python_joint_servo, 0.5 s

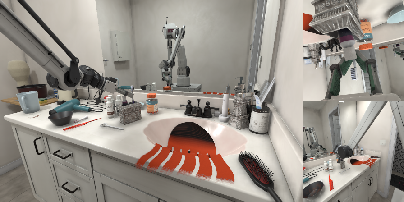R joints -4 20 139 -47 47 -122, 727 -90 144, 71 -50 -50, 57 82 0, 5. Torso joints 205. Base. Camera 77 -581 325, 84 47 -26, 48 -88 -5
arm.servo_j([-0.065, 0.347, 2.430, -0.829, 0.828, -2.125])
arm.gripper.move(0.005)
torso.move(0.205)
base.move(0.000, 0.000, 0.000)

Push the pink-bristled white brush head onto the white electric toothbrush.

arm.servo_j([-0.065, 0.348, 2.432, -0.829, 0.828, -2.124])
arm.gripper.move(0.028)
